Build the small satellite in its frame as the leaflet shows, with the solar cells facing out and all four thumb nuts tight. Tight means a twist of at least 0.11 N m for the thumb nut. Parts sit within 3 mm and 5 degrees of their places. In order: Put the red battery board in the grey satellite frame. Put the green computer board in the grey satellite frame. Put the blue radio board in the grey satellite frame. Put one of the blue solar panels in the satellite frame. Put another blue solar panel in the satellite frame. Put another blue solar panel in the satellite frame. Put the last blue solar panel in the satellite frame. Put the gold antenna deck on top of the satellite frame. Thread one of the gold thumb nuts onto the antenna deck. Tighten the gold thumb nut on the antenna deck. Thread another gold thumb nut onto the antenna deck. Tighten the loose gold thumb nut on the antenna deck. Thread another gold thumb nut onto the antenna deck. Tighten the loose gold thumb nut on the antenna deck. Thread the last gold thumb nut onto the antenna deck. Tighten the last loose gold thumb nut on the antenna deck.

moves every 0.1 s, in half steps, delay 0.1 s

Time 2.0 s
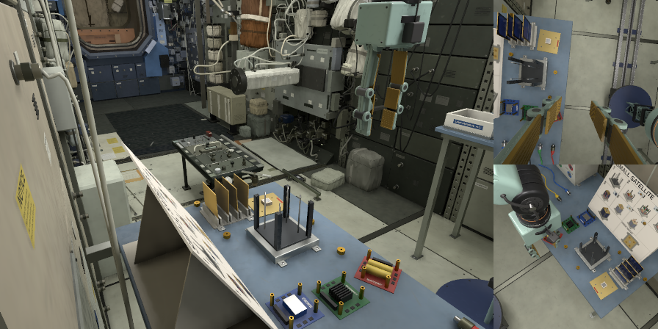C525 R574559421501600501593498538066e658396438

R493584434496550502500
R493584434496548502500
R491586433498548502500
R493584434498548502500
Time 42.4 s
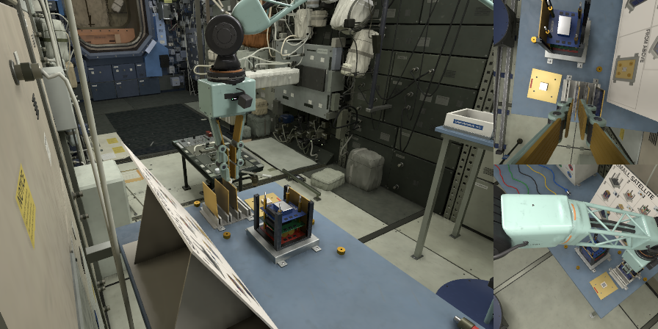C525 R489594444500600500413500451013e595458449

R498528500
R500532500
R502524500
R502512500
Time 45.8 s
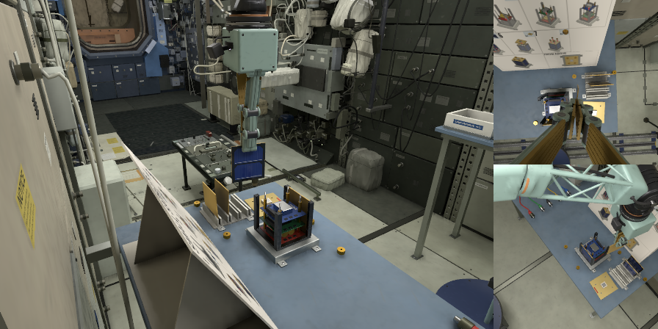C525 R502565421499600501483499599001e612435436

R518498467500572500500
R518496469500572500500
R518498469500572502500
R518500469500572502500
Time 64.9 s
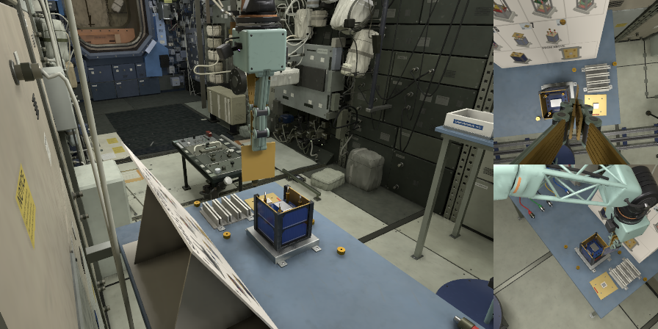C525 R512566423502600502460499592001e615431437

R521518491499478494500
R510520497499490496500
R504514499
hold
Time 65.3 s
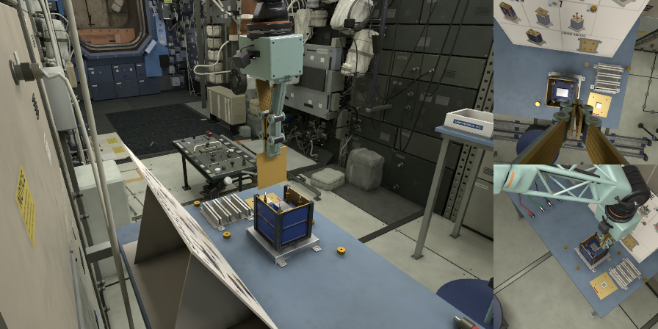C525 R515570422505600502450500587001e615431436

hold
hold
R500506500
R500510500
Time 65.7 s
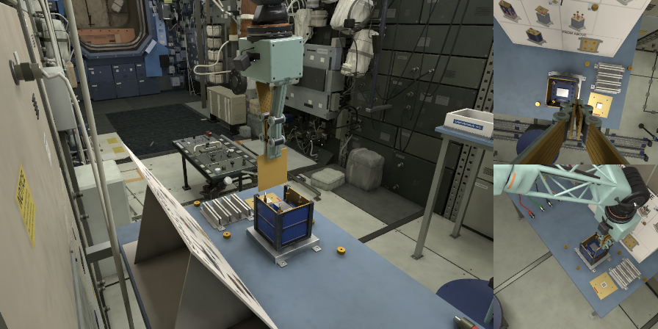C525 R515570422504600502451500587001e615431436

R498510500
R498508500
R498506498
R496504499500500502500
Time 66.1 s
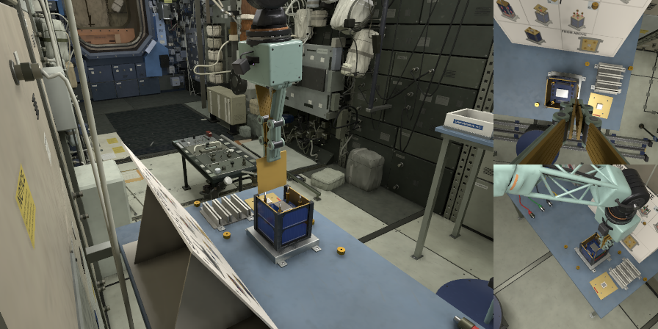C525 R515572422505600502451500587001e614432436

R500504500497500506500
R506506503495500509500
R506504503495500509500
hold
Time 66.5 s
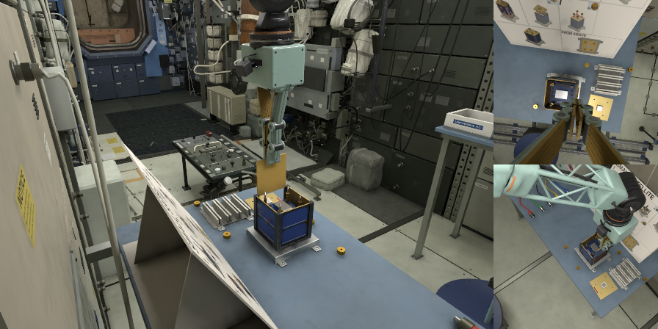C525 R515573422499600500451500587001e617429437

hold
hold
R500522500
R500542500
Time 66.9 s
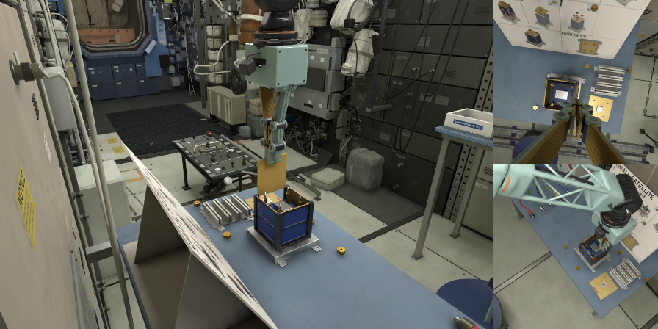C525 R515573422500600500451500587001e616430437

R500556500
R500554500
R500554500
R500552500
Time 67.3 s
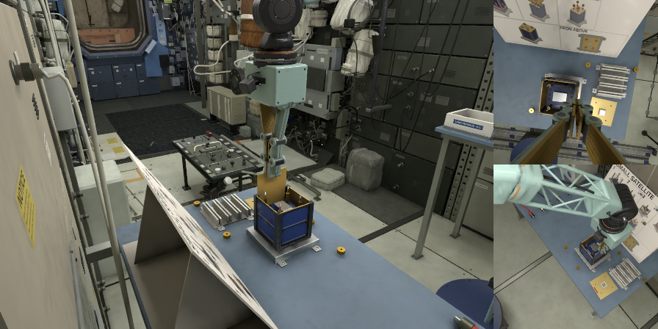C525 R515585422500600500451500587001e611435437

R502536500
R500524500
R500516500
R500514500
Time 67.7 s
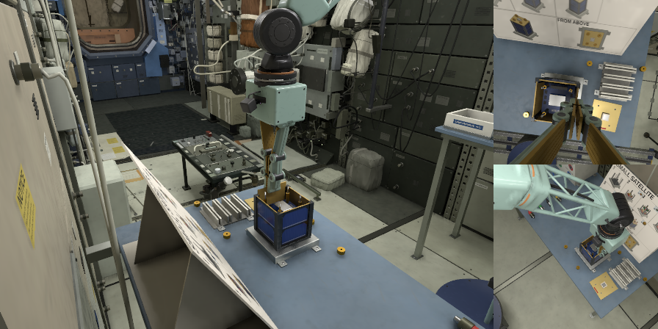C525 R515593422500600500451500587001e609438436

R500512500
R500512500
hold
hold
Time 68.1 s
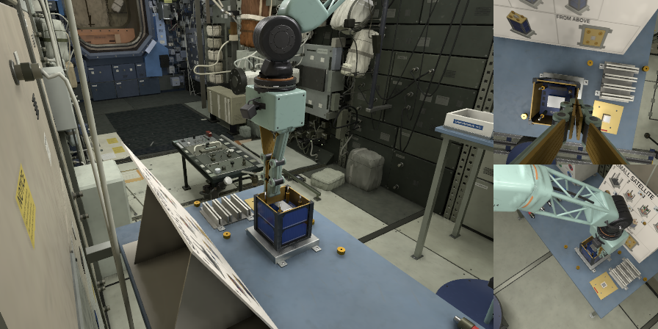C525 R515595422499600500451500587001e609439436

hold
hold
R500504500500500498510
R500504500500500498507
hold
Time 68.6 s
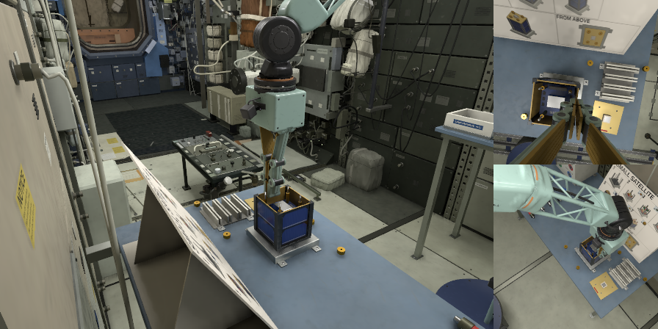C525 R515596422500600499451501587014e608439436

hold
hold
hold
hold
hold
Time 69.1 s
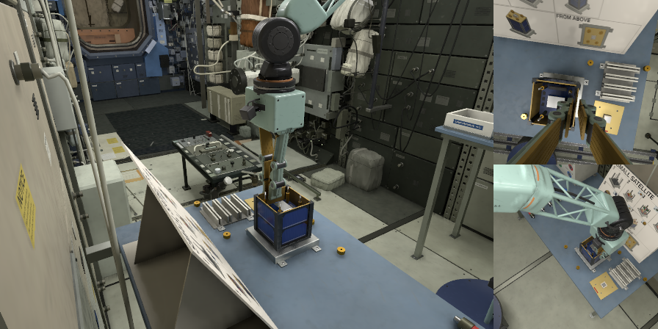C525 R515596422500600499451501587013e608439436

hold
R500474500
R501446504500500500528
R501428522
R500438544500502500500
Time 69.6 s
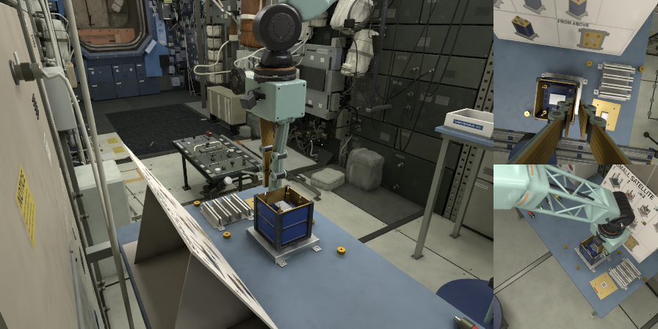C525 R515584426499600500451500587032e612434438

R497478569500504500500
R497520585500506498500
R497564583500506498500
R499584571502506498500
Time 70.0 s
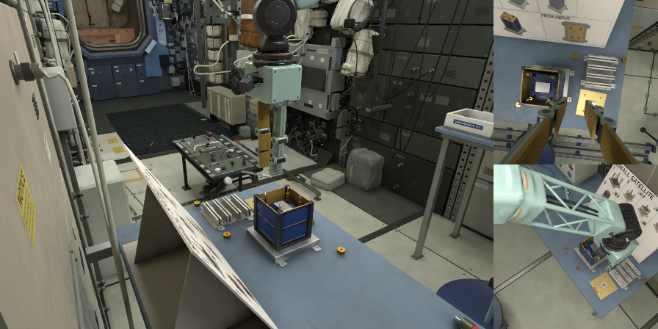C525 R515591443500600499455501589041e610435447

R499588557502506500500
R498590549502506502500
R499574538
R499558526502502502500
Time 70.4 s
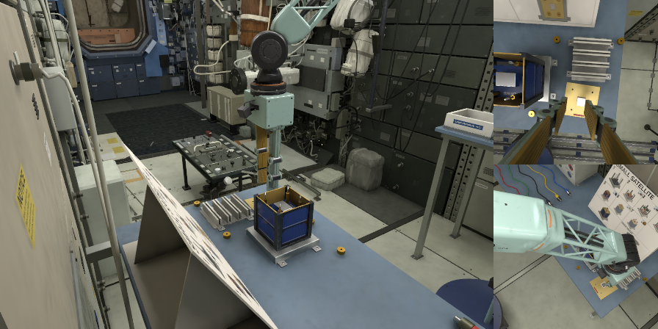C525 R514608452501600499458501591041e603445453

R500542514
R501532506
R500516502
hold
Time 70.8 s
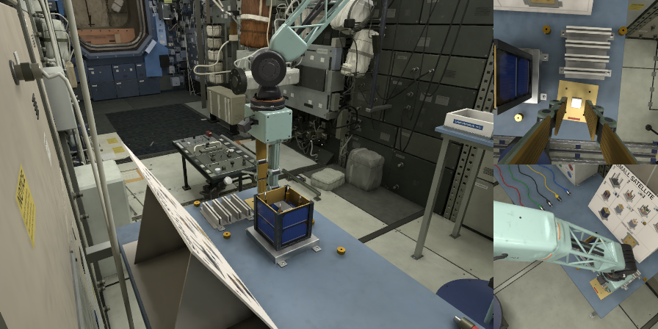C525 R515614454500600500458500591041e600449454

hold
hold
R500516500
R500528502
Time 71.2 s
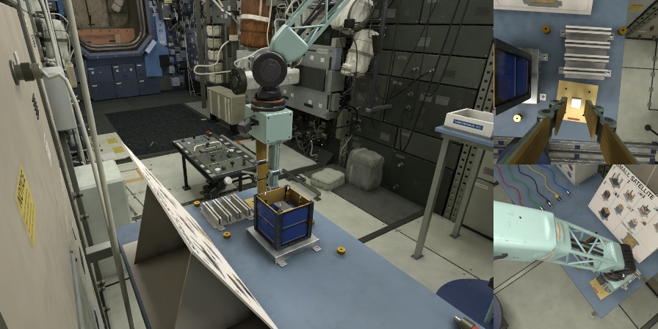C525 R515616454500600500458500591041e600449454

R500530502
R500520500
R500510500
hold
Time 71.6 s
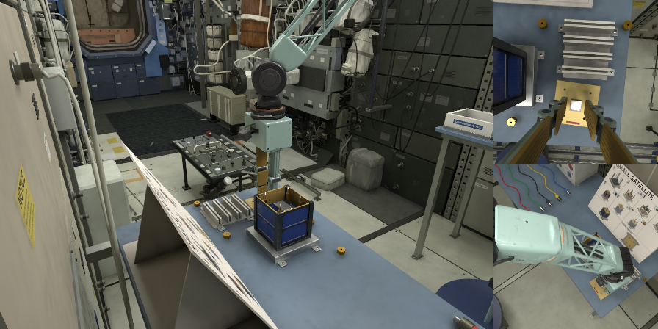C525 R515620454500600500458500591041e598452454

hold
R500500500500500500472
hold
hold
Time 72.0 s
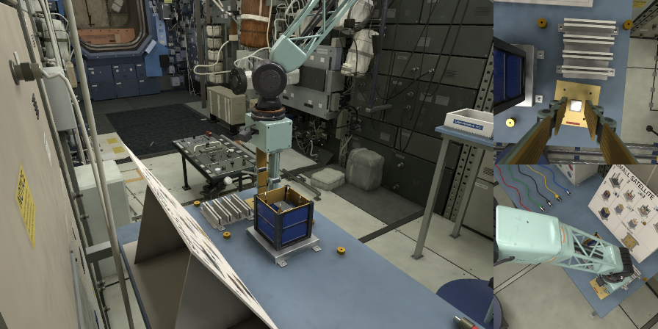C525 R515620454500600500458500591035e598452454

hold
hold
hold
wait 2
R499472496
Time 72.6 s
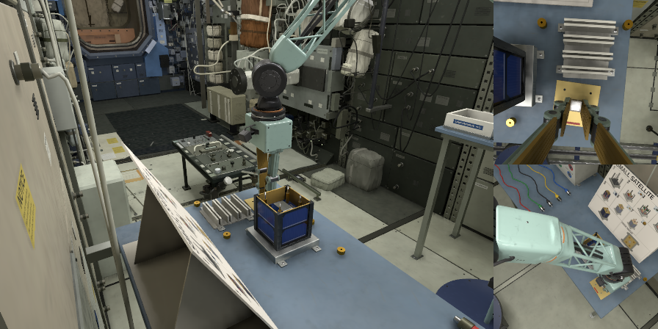C525 R515620454500600500458500591024e598452454

R501442492
R504412483
R505402473500498500500
R506394467500496498500
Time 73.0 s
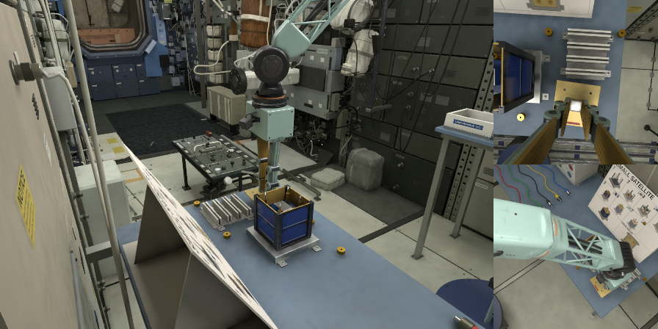C525 R515606451499600500458500591024e605441452

R506394465500496498500
R507400459499496496500
R509406446499496496500
R511428428500496498500
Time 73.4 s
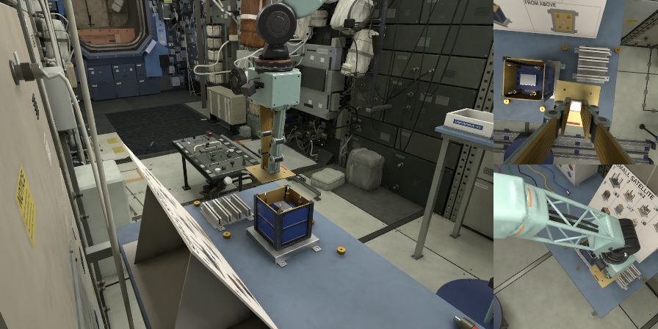C525 R516583443499600500455500589024e615430447

R513456412500496498500
R515494401500496498500
R515520401500496498500
R512534420
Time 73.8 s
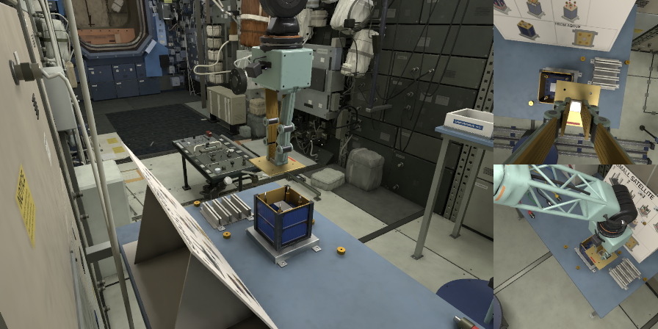C525 R520578421500600501452499588024e617428436

R509534444498498500500
R506532471496498501500
R502528488
R500516498
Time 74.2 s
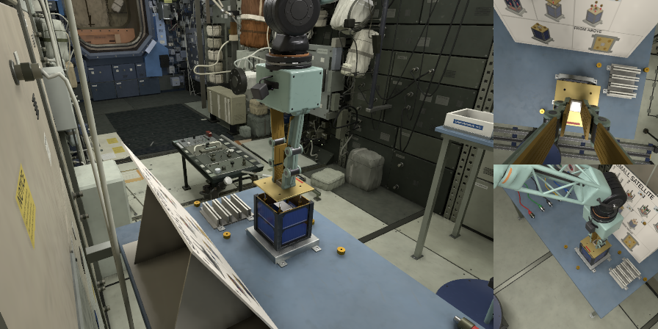C525 R521585412500600501451499587024e615432431

hold
hold
hold
R500502498
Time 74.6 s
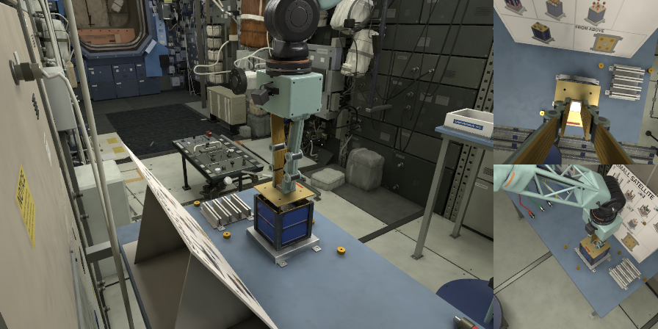C525 R521585413500600500451500587024e615432431

R500506498
R500508500
R500508500
R500508500
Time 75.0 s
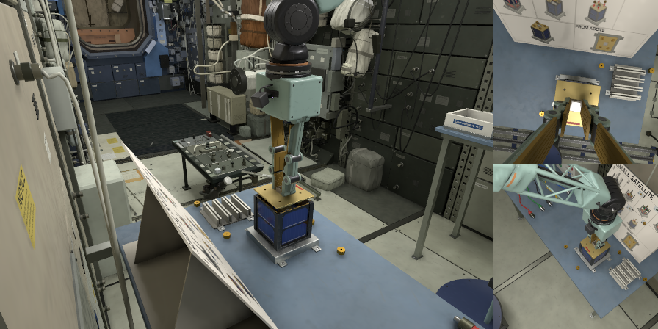C525 R521587412500600500451500587024e615433431

R500508500
R500506500
hold
hold
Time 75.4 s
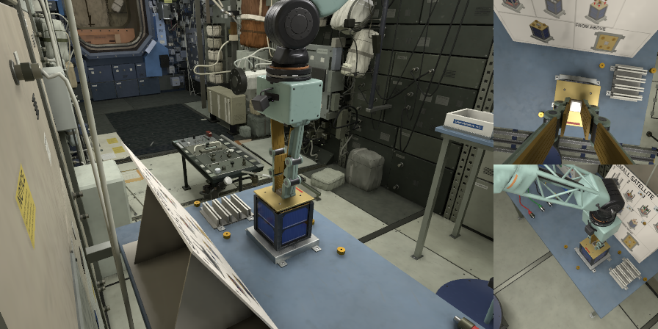C525 R521588412500600500451500587024e614433431

R500504500
R500508500
R500510500
R500508500
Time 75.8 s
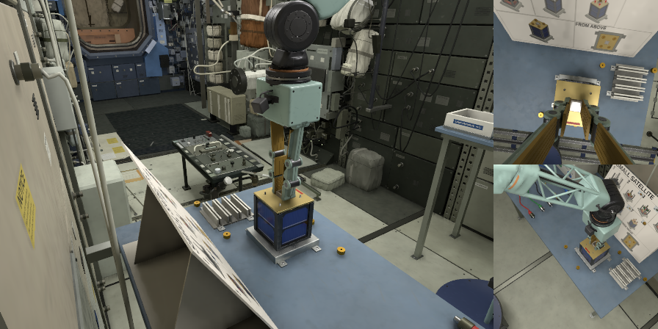C525 R521590412500600500451500587024e613434431

hold
hold
R500504500500498500511
hold
hold
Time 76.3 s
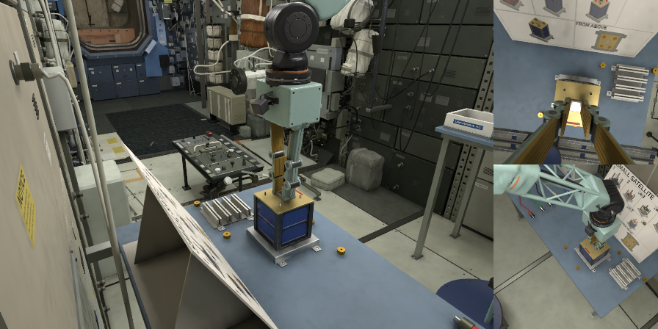C525 R521590412500600500450500587035e613434431

hold
hold
hold
R502476498500498500500
R509450495500492500494
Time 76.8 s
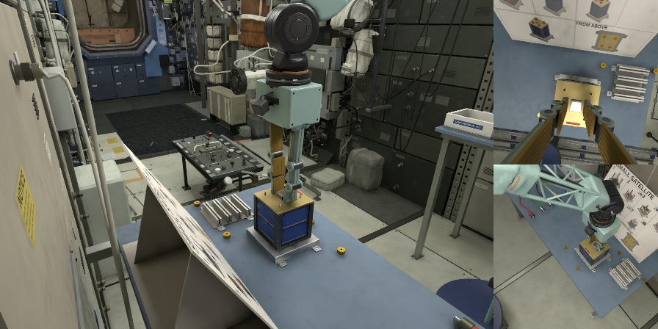C525 R521587412500600500449500586035e614433431

R536434485500472500500
R563442474500450500500
R584462465500438500500
R594488462500434498500
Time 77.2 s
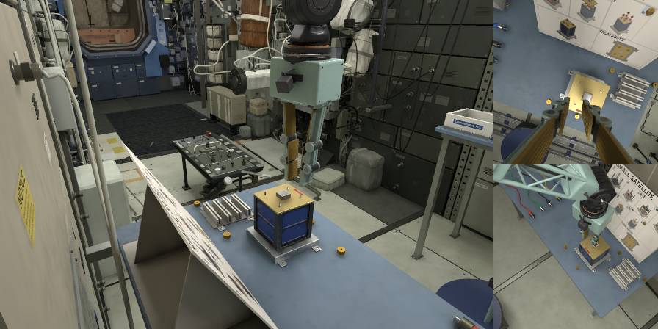C525 R536576406498600500420499561029e626421429

R586528465501430496500
R571554471501428496500
R552582479501430496500
R537596487499432496500
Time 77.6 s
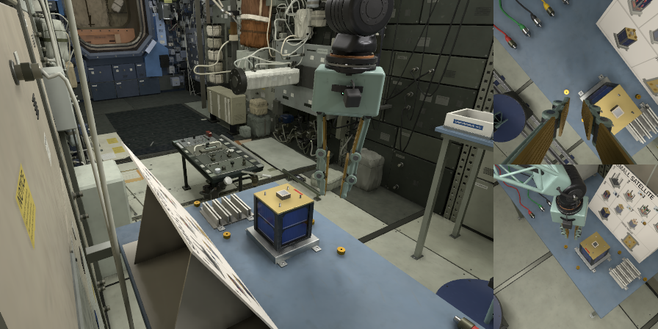C525 R549587400498600501402498517029e630419423

R523602491499436496500
R517596492500442498500
R513580494498454500500
R510560497498468500500
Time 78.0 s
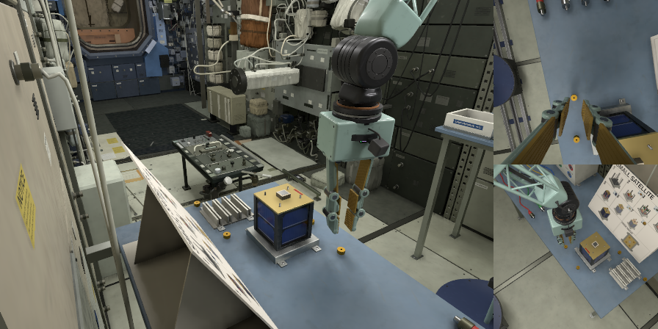C525 R554609399500600500404500471029e621429419

R506542499498482500500
R504530498498492500500
R502516500
R500506500500500502500
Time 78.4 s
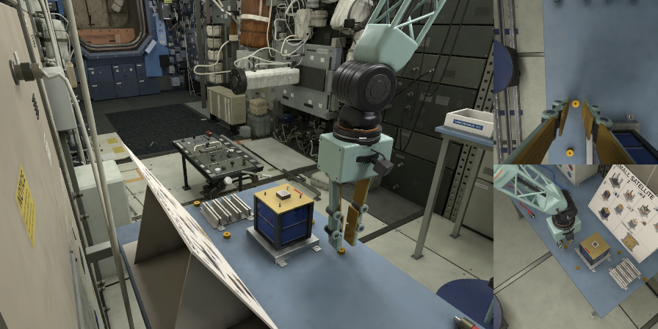C525 R554615398500600500406500465029e617433418

hold
R500498500
hold
hold
R500512502
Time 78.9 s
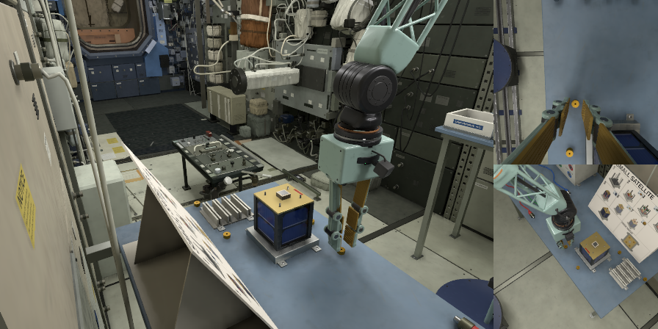C525 R554615398500600500406500465029e618433418

R500524502
R500526500
R500516500
R500508500
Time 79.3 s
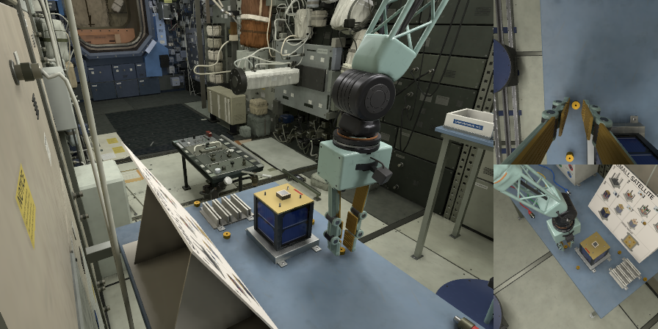C525 R554619399500600500406500465029e615436418

hold
R500500500
R500498500500500500481
hold
